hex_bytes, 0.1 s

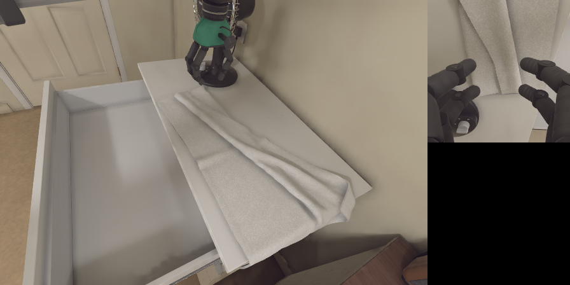R 18 293 516, 0 100 0, -85 0 -52, 49, tips 19 -33 146, 18 32 146, -18 33 146, -18 -32 147. Camera 602, 9 75 66, 99 -12 0

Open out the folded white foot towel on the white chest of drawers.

7947E77FE8017FF76CA678007CE80080084A80D80084A80D8007B880D
